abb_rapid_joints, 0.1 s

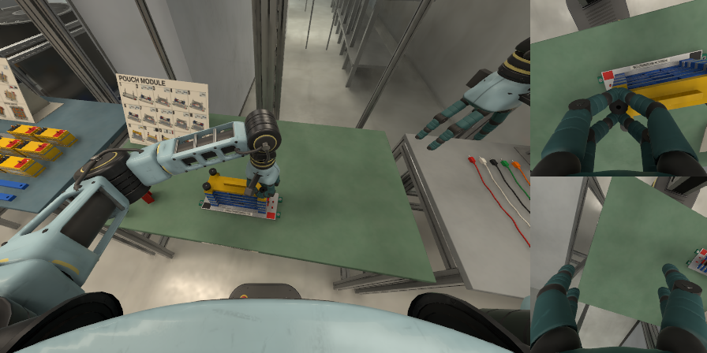R joints 90 73 -65 90 -90 115 92, 449 -441 339, 0 0 -100, -25 97 0, 112, tips 19 -66 131, 19 66 131, -19 66 131, -19 -66 131. L joints 69 18 -75 104 -108 102 148, 402 4 167, 0 0 -100, 38 93 0, 0, tips 19 3 131, 19 -4 131, -19 -4 131, -19 3 131. Torso joints 783. Base. Head 0 54. Camera 127 -2 623, 58 0 -81, 0 -100 0
T_ROB_R: MoveAbsJ [90.1,73.2,-65.1,90.0,-90.1,114.9,92.4], vmax, fine, tool0;
T_ROB_R: g_MoveTo 111.7;
T_ROB_R: Set_thumb [18.6,-66.1,131.1];
T_ROB_R: Set_index [18.6,65.9,131.1];
T_ROB_R: Set_middle [-18.6,65.9,131.1];
T_ROB_R: Set_ring [-18.6,-66.0,131.1];
T_ROB_L: MoveAbsJ [69.1,18.4,-74.8,103.6,-107.9,102.2,148.4], vmax, fine, tool0;
T_ROB_L: g_MoveTo 0.0;
T_ROB_L: Set_thumb [19.1,3.2,130.6];
T_ROB_L: Set_index [18.6,-3.6,130.7];
T_ROB_L: Set_middle [-18.6,-3.5,131.0];
T_ROB_L: Set_ring [-18.6,3.2,131.1];
Set_torso [782.8];
Set_base [0.0,0.0,0.0];
Set_head [0.1,54.4];

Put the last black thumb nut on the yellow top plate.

T_ROB_R: Set_thumb [18.6,-65.8,131.2];
T_ROB_R: Set_index [18.6,65.7,131.2];
T_ROB_R: Set_middle [-18.6,65.7,131.2];
T_ROB_R: Set_ring [-18.6,-65.7,131.2];
T_ROB_L: MoveAbsJ [69.1,18.3,-74.8,103.7,-107.8,102.3,148.5], vmax, fine, tool0;
T_ROB_L: Set_thumb [18.6,-0.3,129.1];
T_ROB_L: Set_index [18.6,2.0,128.2];
T_ROB_L: Set_middle [-18.6,2.1,128.1];
T_ROB_L: Set_ring [-18.6,-2.0,128.6];
Set_base [-0.1,-0.1,0.0];
